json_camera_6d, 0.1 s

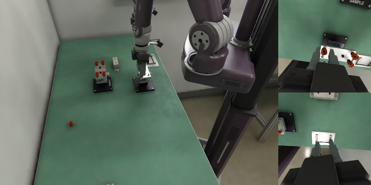R 2 -322 1170, 1 73 68, -43 -61 66, 27. L 13 -106 995, 1 73 68, -18 -67 72, 27. Base. Camera 1554, -1 -73 -68
{"right": {"position": [0.002, -0.322, 1.170], "rotation": [-0.901, 0.302, -0.311, -0.434, -0.611, 0.662], "gripper": 0.027}, "left": {"position": [0.013, -0.106, 0.995], "rotation": [-0.984, 0.127, -0.124, -0.177, -0.669, 0.721], "gripper": 0.027}, "base": [0.000, 0.000, 0.000]}

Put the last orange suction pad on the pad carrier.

{"right": {"position": [0.003, -0.322, 1.170], "rotation": [-0.901, 0.302, -0.311, -0.434, -0.611, 0.662], "gripper": 0.027}, "left": {"position": [0.004, -0.113, 0.975], "rotation": [-0.984, 0.128, -0.123, -0.177, -0.668, 0.723], "gripper": 0.027}, "base": [0.000, 0.000, 0.000]}
